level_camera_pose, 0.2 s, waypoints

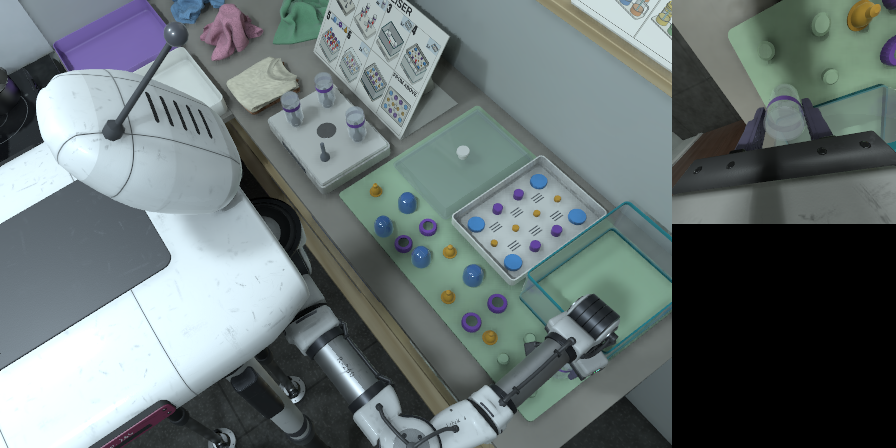R 298 1179 343, 1 100 0, -42 1 91, 49. Base. Camera 1261, -11 86 50, 99 12 0
R575795336501600500458501591049 B500500500

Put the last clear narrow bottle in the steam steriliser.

R575792336501600500458500591035
